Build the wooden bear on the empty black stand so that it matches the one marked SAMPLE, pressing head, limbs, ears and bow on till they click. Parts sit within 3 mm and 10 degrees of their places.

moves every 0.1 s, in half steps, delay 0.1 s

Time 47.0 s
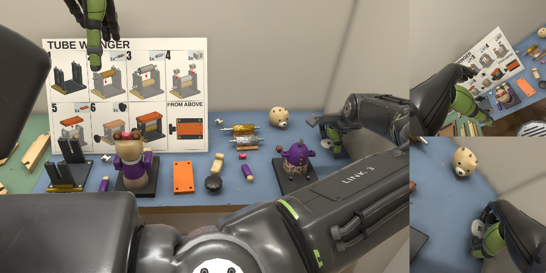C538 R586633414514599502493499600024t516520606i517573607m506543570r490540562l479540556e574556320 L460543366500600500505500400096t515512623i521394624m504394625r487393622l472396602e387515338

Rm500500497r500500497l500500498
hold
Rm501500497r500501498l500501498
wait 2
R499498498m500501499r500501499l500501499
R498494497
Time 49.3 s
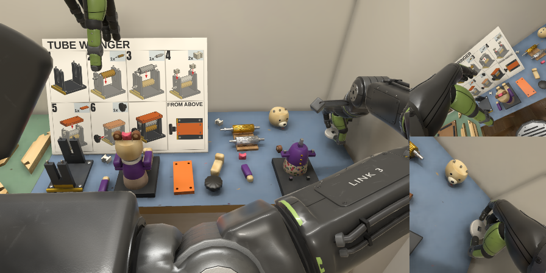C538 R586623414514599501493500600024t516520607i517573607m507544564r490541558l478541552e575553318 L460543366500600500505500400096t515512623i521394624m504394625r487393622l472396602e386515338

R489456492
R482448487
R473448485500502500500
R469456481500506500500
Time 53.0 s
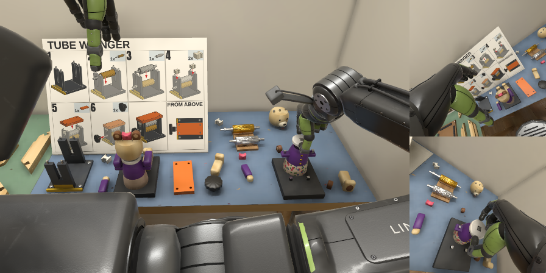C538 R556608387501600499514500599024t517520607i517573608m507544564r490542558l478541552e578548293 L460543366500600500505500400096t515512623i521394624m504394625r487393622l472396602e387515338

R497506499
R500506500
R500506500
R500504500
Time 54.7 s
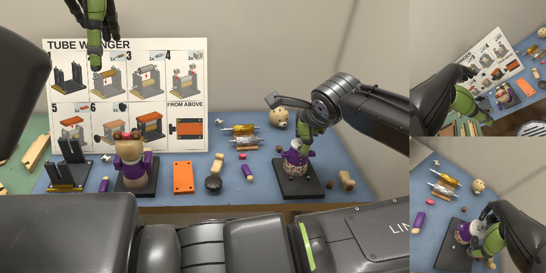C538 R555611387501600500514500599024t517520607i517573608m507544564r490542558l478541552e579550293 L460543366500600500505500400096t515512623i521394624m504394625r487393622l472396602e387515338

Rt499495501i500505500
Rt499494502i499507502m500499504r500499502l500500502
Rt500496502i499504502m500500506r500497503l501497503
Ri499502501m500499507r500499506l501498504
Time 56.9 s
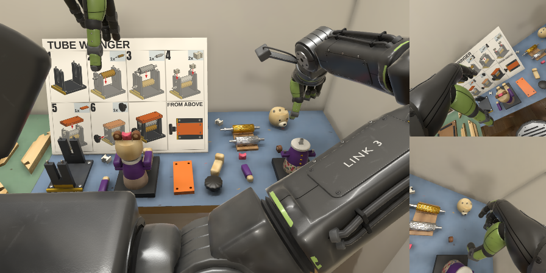C538 R555601414499600499530501596044t515507618i515588621m506543574r490541566l479539560e566534318 L460543366500600500505500400096t515512623i521394624m504394625r487393622l472396602e387515338

R500522578503514501500t499497504i500503503
R501528572503514501500t501496502i500504502
R501528568503514498500t501497500
R501522552503512498500t500497500i500502500
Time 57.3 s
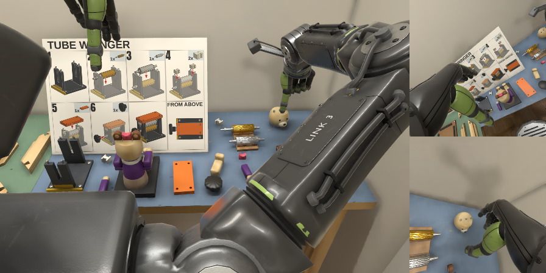C538 R555606431499600499539501592050t515503624i515592625m506543574r490541566l479539560e556536336 L460543366500600500505500400096t515512623i521394624m504394625r487393622l472396602e387515338

R501514534
R503506517502504499500
hold
hold
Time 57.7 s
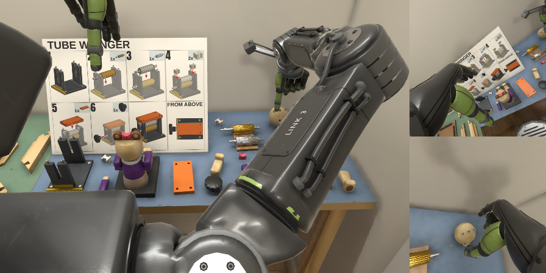C538 R555611440499600500544500590054t515500624i515594625m506543574r490541566l479539560e551541344 L460543366500600500505500400096t515512623i521394624m504394625r487393622l472396602e387514338

hold
hold
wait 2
R501496497
hold
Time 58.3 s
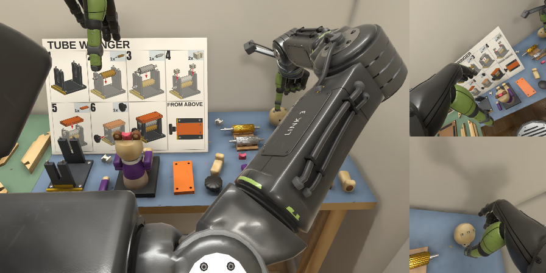C538 R555611440499600500545500589054t514500624i515594625m506543574r490541566l479539560e551541344 L460543366500600500505500400096t515512623i521394624m504394625r487393622l472396602e387514338

R498496497
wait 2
Rm500500501
Rt501497500i502503500m500501510
Rt501493500i505508500m499512532
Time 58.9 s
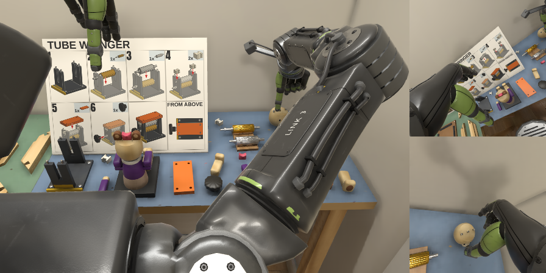C538 R555610440499600500545500589054t514500624i515594625m506543574r490541566l479539560e551540344 L460543366500600500505500400096t515512623i521394624m504394625r487393622l472396602e387514338

Rt500490499i506509500m499540547
Rt500491499i507508499m500553541
Rm501547520
Rm502530503
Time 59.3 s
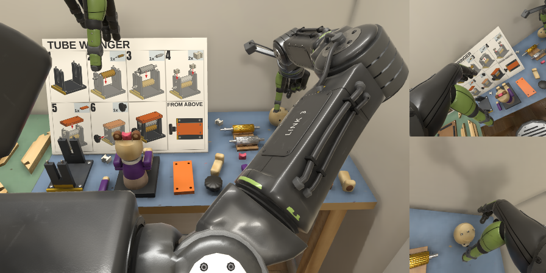C538 R555610440499600500545500589091t515489623i522604625m505586625r490541566l479539560e551540344 L460543366500600500505500400096t515512623i521394624m504394625r487393622l472396602e387514338

Rm501514499
hold
hold
R499502498t500501500i500499500m500499500
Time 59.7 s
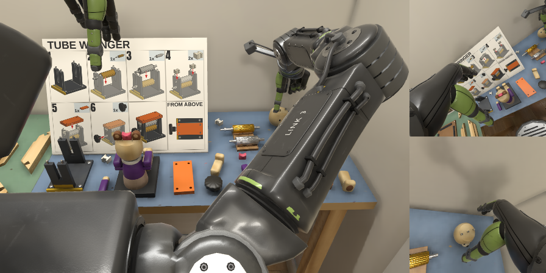C538 R555610440499600500545500589096t515488623i524606624m506606625r490541566l479539560e551540344 L460543366500600500505500400096t515512623i521394624m504394625r487393622l472396602e387514338

R497508499t500503501i500496501m500496500
R497516499t500508502i500497501m500497500r500500499l500500499
R495520498t500505502i500495501m500495500r500499500l499500500
R496524497t500506501i500497501m500499500l500500499
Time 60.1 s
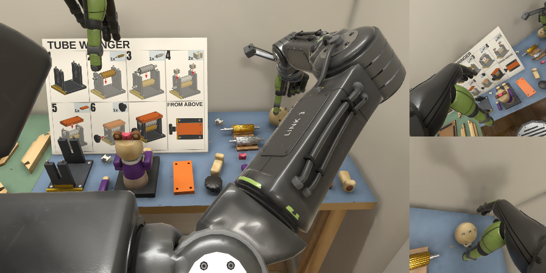C538 R555613440499600500545500589095t515493624i524603625m506603625r490541566l479539559e551541344 L460543366500600500505500400096t515512623i521394624m504394625r487393622l472396602e387514338

R497524499t500512502i500494502m500496501r500500498l500500498
R497524499t500503500i500496500m500495500r499500500l501500500
R497524499t500501499i500498499m500496500l500500501
R497524499t500498498m500497499r500500501
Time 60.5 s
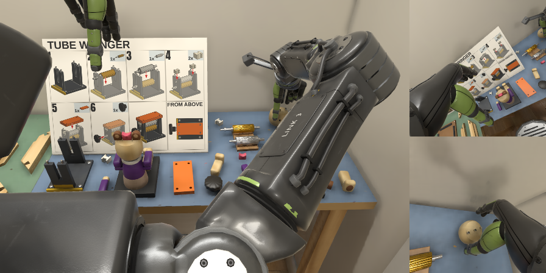C538 R555619440499600500545500589081t515501626i524596627m506598626r490540565l479539559e550543346 L460543366500600500505500400096t515512623i521394624m504394625r487393622l472396602e387514338

R497520499t500501499i500499499m500496500
R499514498t500502500i500496500m500496500
R499508498t500509501i500495501m500495500r500500499l501500499
Rt500501500i500498500m500498500r500501500l501500500
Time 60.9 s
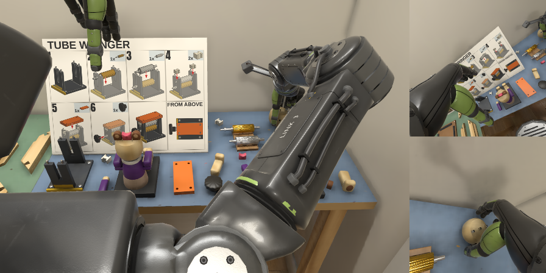C538 R555624440500600500545500589078t515501624i524594625m506593625r490540566l478539560e550546347 L460543366500600500505500400096t515512623i521394624m504394625r487393622l472396602e387514338

R497498499r500500501
Rr500500501
hold
Rt500505500i500495500m500495500
hold
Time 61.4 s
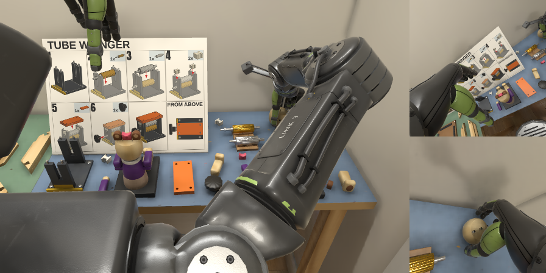C538 R555625440499600500545500589076t515502624i524593625m506592625r490540566l479539560e550546348 L460543366500600500505500400096t515512623i521394624m504394625r487393622l472396602e387514338

R498496497t500505500i500495500m500495500
Rt500505500i500495500m500495500
Rt500505500i500495500m500495500
Rt500505500i500495500m500495500
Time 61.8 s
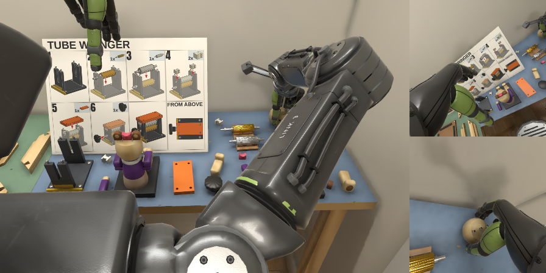C538 R555624440499600500545500589062t515508624i524586625m506585625r490540566l479539560e550546348 L460543366500600500505500400096t515512623i521394624m504394625r487393622l472396602e387514338

Rt500504500i500495500m500495500
Rt500499500i500495500m500495500
Ri500495500m500495500
Ri500495500m501500500
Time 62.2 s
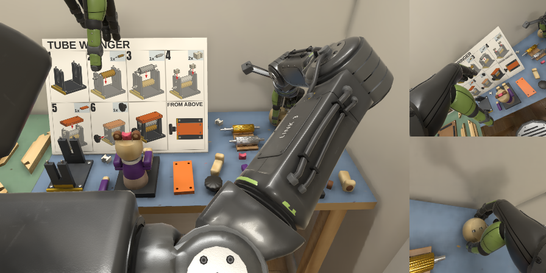C538 R555624440499600500545500589055t515510624i524580625m506580626r490540566l479539560e550546347 L460543366500600500505500400096t515512623i521394624m504394625r487393622l472396602e387514338

Ri500495500m500502500
Rt500502500i500499500m500499500
Rt500515499i499495499m500492498r500500498l500500499
Rt501527497i499489498m500486497r500500497l500500497
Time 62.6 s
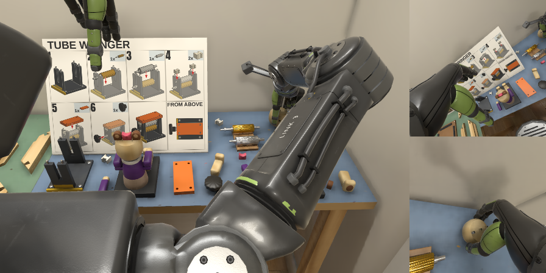C538 R555624440499600500545500589055t515508624i524577626m506580626r490540566l479539560e550546347 L460543366500600500505500400096t515512623i521394624m504394625r487393622l472396602e387514338

Rt502534494i499484497m500484496
Rr500500497
Rt502533492i498483496m499483495r500500497l501500498
Rl501501498
Rr500500497l501501498
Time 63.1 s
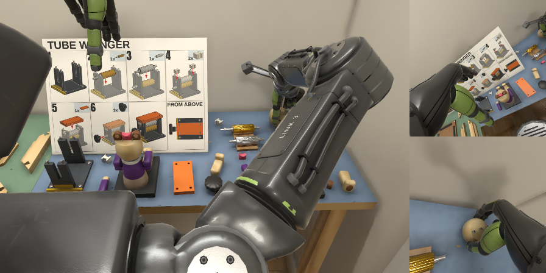C538 R555624440499600500545500589050t515512625i524576625m506578625r490540562l479539556e550546348 L460543366500600500505500400096t515512623i521394624m504394625r487393622l472396602e387514338

R499494498t502533493i498483497r500500497l500500498
R498480497
R498462497r500501497l500500498
R499444494
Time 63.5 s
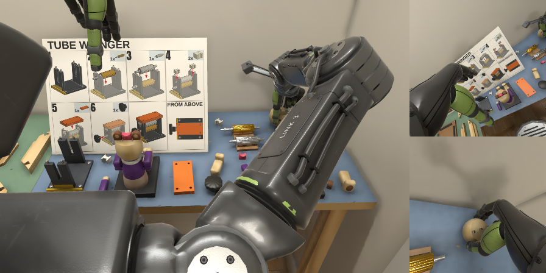C538 R555623440499600500545500589050t515512624i524576625m506577625r491540559l479540554e550545347 L460543366500600500505500400096t515512623i521394624m504394625r487393622l472396602e387514338

R500432491
R499428482500502500500r499501499l500501499
R500432470500506500500
R501436456500510500500
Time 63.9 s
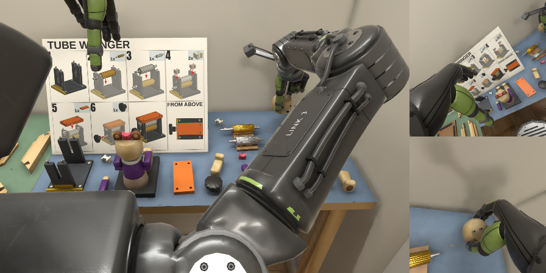C538 R555610438499600501545500589050t515512624i524576625m506577625r490541557l479540552e551540343 L460543366500600500505500400096t515512623i521394624m504394625r487393622l472396602e387514338

R498440444499510498500r500501499l500501499e523470451
R496446436499508498500
R495456429500508500500
R497472429498510501500
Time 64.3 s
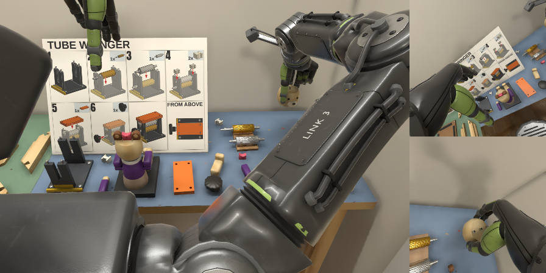C538 R555598427500600501551499586050t515512624i523576625m506577625r490542556l478542551e556532332 L460543366500600500505500400096t515512623i521394624m504394625r487393622l472396602e387515337

R497486429498510501500
R498496430498510501500
R499500428498510501500
R501500424499510498500
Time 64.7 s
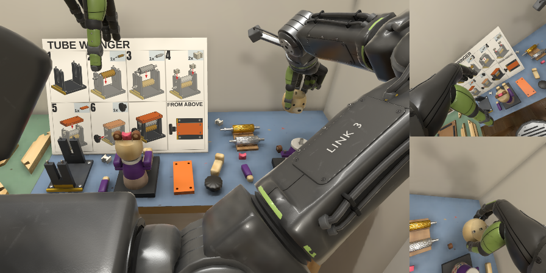C538 R555594412499600501557499582050t515512624i523576625m506577625r490542556l478542551e562529319 L460543366500600500505500400096t515512623i521394624m504394625r487393622l472396602e387515338

R503498423499510498500
R502498426497510499500
R501500431498510501500
R499502445
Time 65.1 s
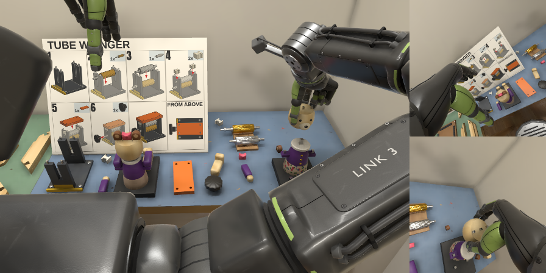C538 R556595396500600501563499577050t515512624i523576625m506577625r490542556l478542551e568530306 L460543366500600500505500400096t515512623i521394624m504394625r487393622l472396602e387515338

R498502464497504499500
R499500482
hold
R497498499500500500500
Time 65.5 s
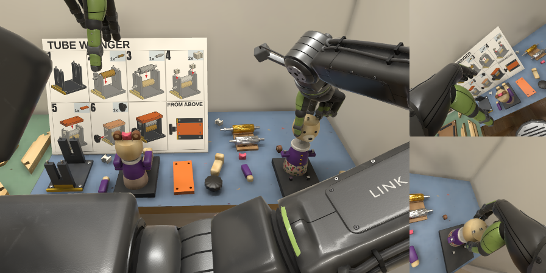C538 R556595388500600500566500575050t515512624i523576625m506577625r490542556l478542551e570532300 L461543366500600500505500400096t515512623i521394624m504394625r487393622l472396602e387515338

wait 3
R497498499
hold
R496500500
R496502500
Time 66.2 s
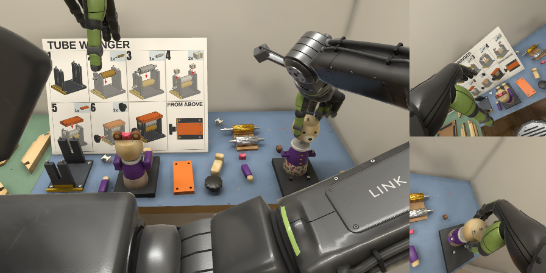C538 R556596388500600500566500575050t515512624i523576625m506577625r490542556l478542551e570532300 L460543366500600500505500400096t515512623i521394624m504394625r487393622l472396602e387515338

R497502499
R499502498
R499502498
hold
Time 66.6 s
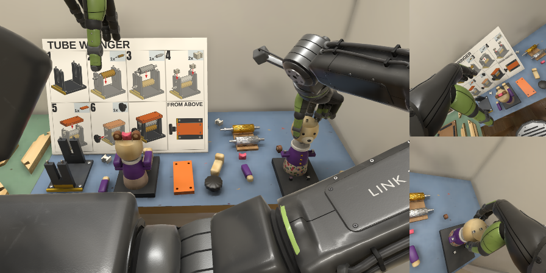C538 R556597388500600500566500575050t515512624i523576625m506577625r490542556l478542551e570533300 L460543366500600500505500400096t515512623i521394624m504394625r487393622l472396602e387515338

R497500499
R498502501
R498502501
R500502500
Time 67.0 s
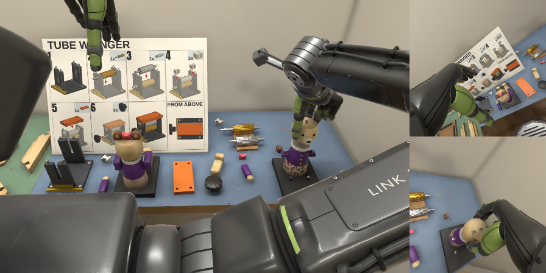C538 R556598388500600500566500575050t515511624i523576625m506577625r490542556l478542551e570533300 L460543366500600500505500400096t515512623i521394624m504394625r487393622l472396602e387515338

R499502498t501533493m501484496r500501500
R497504499
R497504499
R497504499
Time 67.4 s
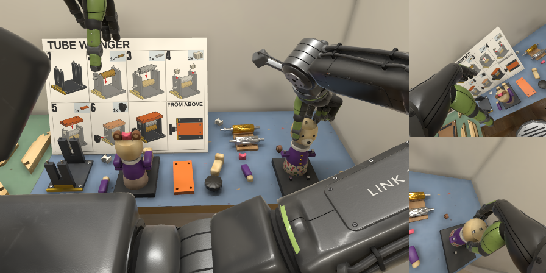C538 R556598388500600500566500575050t515512624i524576625m507577625r490543556l478542551e571533301 L460543366500600500505500400096t515512623i521394624m504394625r487393622l472396602e387515338

R497504499
R499504498
R499496498
hold
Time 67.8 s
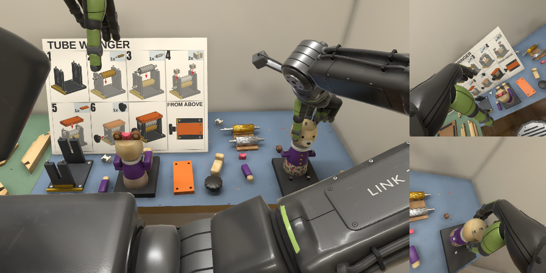C538 R556599388500600501566500575050t514512624i524576625m507578625r490543556l478542551e571533301 L460543366500600500505500400096t515512623i521394624m504394625r487393622l472396602e387515338

hold
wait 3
R497498499
R497504499
R497508499t503533493
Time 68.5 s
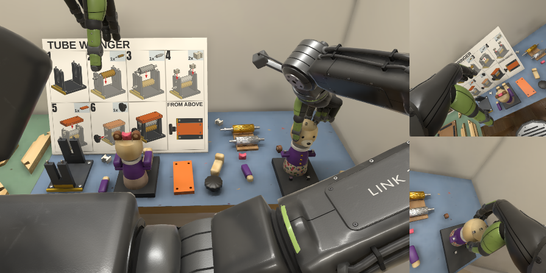C538 R556599388500600500566500575050t514512624i524576626m507578625r490543556l478542551e571533301 L460543366500600500505500400096t515512623i521394624m504394625r487393622l472396602e387515338

R499514498
R499514498
R499514498
R499512498
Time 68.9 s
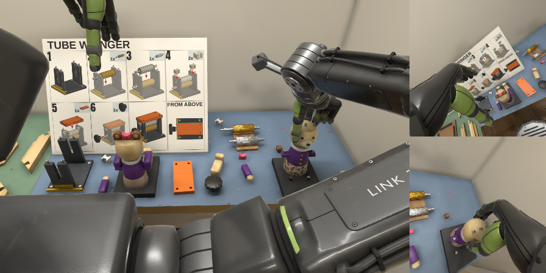C538 R556600388500600501566499575050t515512624i524576625m507577625r490543556l478542551e571534301 L460543366500600500505500400096t515512623i521394624m504394625r487393622l472396602e387515338

R499512498
R497514499
R497516499t504533493m499484496
hold
R499516498
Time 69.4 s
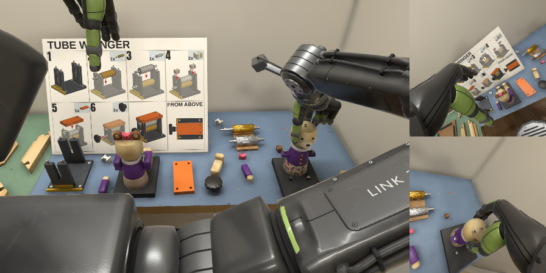C538 R556600388500600501566499575050t515512624i524576625m507577625r490543556l478542551e571534301 L460543366500600500505500400096t515512623i521394624m504394625r487393622l472396602e387515338

hold
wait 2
R499510498
R497504499
R497498499
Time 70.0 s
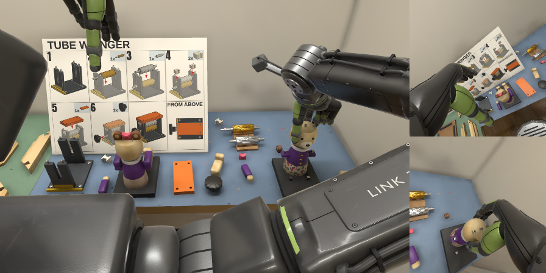C538 R556600388500600501566499575050t515512624i524576625m506577625r490543556l478542551e571534301 L460543366500600500505500400096t515512623i521394624m504394625r487393622l472396602e387515338

R497494499
R497490499
R497486499
hold
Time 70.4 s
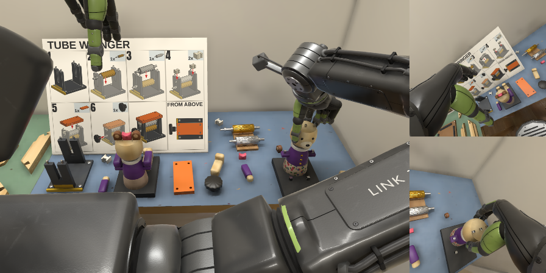C538 R556600388500600500566500575050t516512624i524576626m506577626r490543556l478542551e571534301 L461543366500600500505500400096t515512623i521394624m504394625r487393622l472396602e387515338

hold
R497492499
R497494499
hold
hold
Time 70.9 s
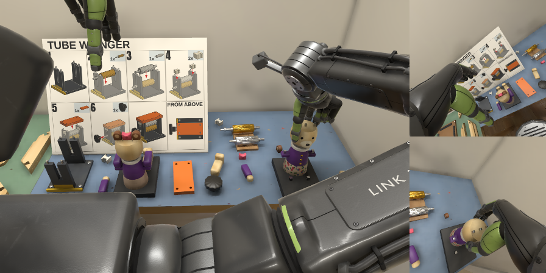C538 R556599388500600500566500575050t516511624i524576626m506577626r490543556l478542551e571534301 L460543366500600500505500400096t515512623i521394624m504394625r487393622l472396602e387515338

R497496499
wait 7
R497498499t501530494i499485497m500486496
Rt500514499i499493499m500493499
Rt500499500i500501500m500501500
Rt500497500i500503500m500503500
Rt501496500i500505500m500505500
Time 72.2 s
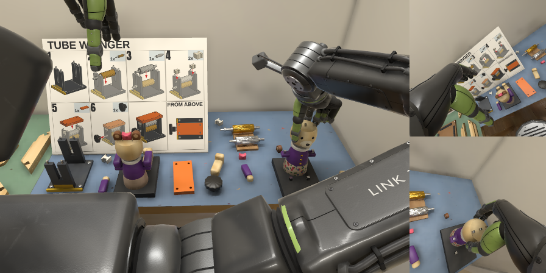C538 R556599388500600501566500575052t516510624i524577626m506578626r490543556l478542551e571534301 L460543366500600500505500400096t515512623i521394624m504394625r487393622l472396602e387515338

Rt500490500i500514500m500513500r500498502l500499501
Rt500492500i500512500m500511500r500499504l501498505
R499498498t499496500r500497505l500499504
Rt499501500r500499506l500499503
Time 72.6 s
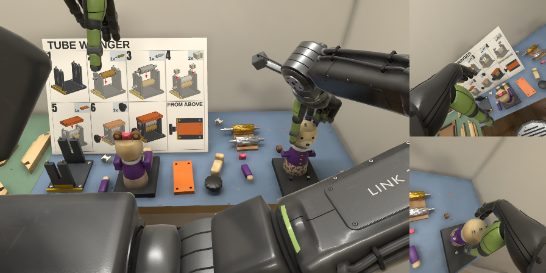C538 R556599388500600501566500575072t516502625i524589626m506589626r490541558l478541552e571534301 L460543366500600500505500400096t515512623i521394624m504394625r487393622l472396602e387515338

Rm500500499l500500502
Rr500501503
Rt500501500r500500502l500500502
Ri500499500r500500502
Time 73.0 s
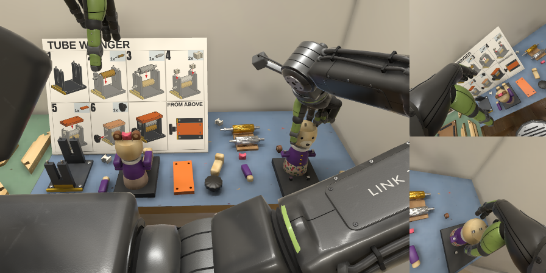C538 R556600388500600500566500575073t515503625i524591626m506591625r490540564l478540557e571534301 L460543366500600500505500400096t515512623i521394624m504394625r487393622l472396602e387515338

Rl500500502
R497484499
R497464499l501499502
R498450497
R498444497t500502500i500499500m500497501
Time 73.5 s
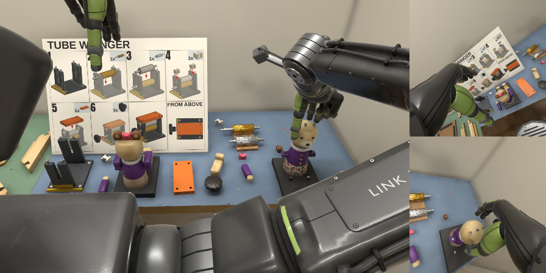C538 R556595388500600500566500575072t515503625i524590626m506591625r490540566l479539559e570533300 L461543366500600500505500400096t515512623i521394624m504394625r487393622l472396602e387515338

R504460495503510501500t500504500m500497500
R515482494505522504500t500501500m500499500
R531496490507530505500t500504500i500496500m500496500
R547500485507532505500t500504500m500495500
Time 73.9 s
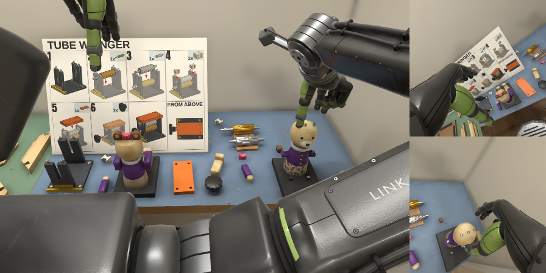C538 R558588387498600503574499567068t515505625i524589626m506588625r490540566l479539560e569530298 L460543366500600500505500400096t515512623i521394624m504394625r487393622l472396602e387515338

R557500482507532505500i500496500
R557498480507530505500t500504500i500496500m500495500
R552498483506530503500t500504500i500496500m500496500
R542500486508530502500t500504500i500496500m500495500
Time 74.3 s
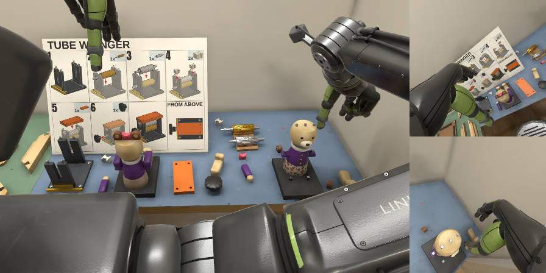C538 R571589384495599510588500548058t515510625i524584626m506582625r490540566l479539560e572534293 L461543366500600500505500400096t515512623i521394624m504394625r487393622l472396602e387515338

R536508487508532502500t500504500i500495500m500496500
R534518488508532502500t500504500i500495500m500495500e501502497
R530528488510530501500t500504500i500495500
R527536487510530501500t500504500i500495500m500496500
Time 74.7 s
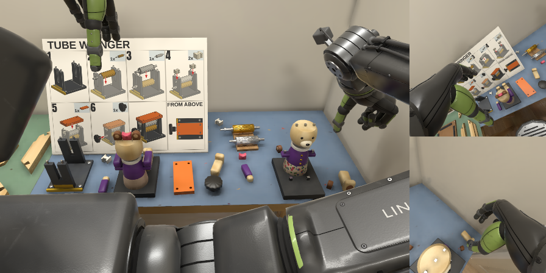C538 R579592382496598517597499526048t515515625i524578626m506576625r490540566l479539560e572535292 L460543366500600500505500400096t515512623i521394624m504394625r487393622l472396602e387515338

R522546490510530501500t500504500i500495500
R517552493509530500500t500504500i500496500m500497500
R511556496507528501500t500501500i500499500m500499500
R506554499505522502500t500509499i499495499m500495499r500500499l500500499
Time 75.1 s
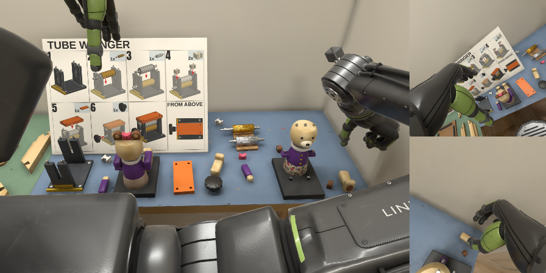C538 R584602380500597525600499504039t516519625i524573626m506573625r490540566l479539560e574539293 L461543366500600500505500400096t515512623i521394624m504394625r487393622l472396602e387515337

R503556498504516500500t500501500i500498500m500499500r500500501l500501500
R501558497502514499500t500510498i500494499m500495499r500500499l500500499e508524523
R499550498502510499500t499499500i500502500m500501500r500500501l500500501
R500534500502506499500i500502500
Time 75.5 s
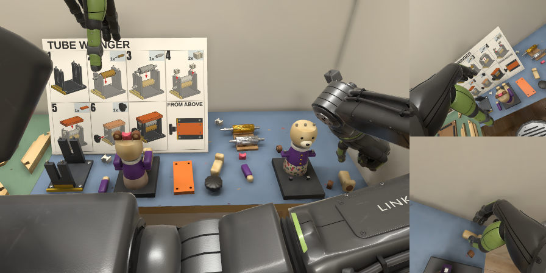C538 R585615380503596527600500491029t516525624i524568625m506569625r490540565l479539559e576544298 L461543366500600500505500400096t515512623i521394624m504394625r487393622l472396602e387515337

R497518499
hold
hold
Rt500499500
hold
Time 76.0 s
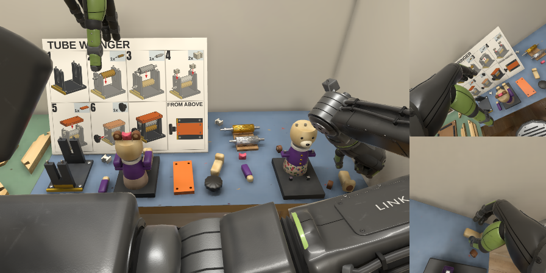C538 R585619380503596528599500490034t515522624i524571625m506571625r490540566l479539560e577547300 L460543366500600500505500400096t515512623i521394624m504394625r487393622l472396602e387515337

hold
R497498502
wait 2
R500504500
R500510500m500501500
